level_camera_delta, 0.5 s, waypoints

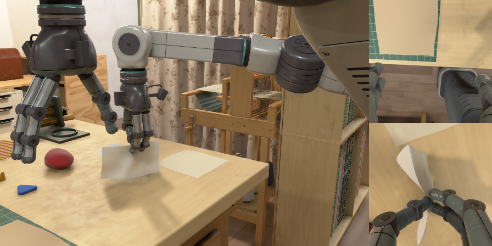R -113 274 824, 0 100 0, 57 0 -82, 0, tips 0 -7 143, 12 6 145, -12 6 145. L -159 152 503, 0 100 0, 59 0 81, 126, tips 0 75 145, 12 -74 147, -12 -74 147. Camera 1238, 0 26 97, 100 0 0

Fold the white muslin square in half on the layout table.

R500499500500500500501t500504498i500497499m500497499 L500500500500500500500
